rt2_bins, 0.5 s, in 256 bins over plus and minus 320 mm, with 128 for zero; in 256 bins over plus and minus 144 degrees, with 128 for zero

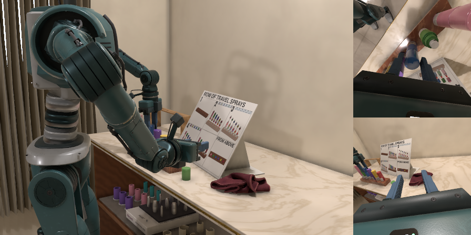R 372 -185 209, 64 77 -8, 77 -64 1, 45. L 282 374 130, 2 -1 -100, 57 82 0, 42. Base. Camera 187 -1230 497, 12 97 -20, 99 -12 0

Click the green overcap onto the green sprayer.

0 128 128 128 128 128 128 150 136 107 151 128 128 128 135 128 128 128
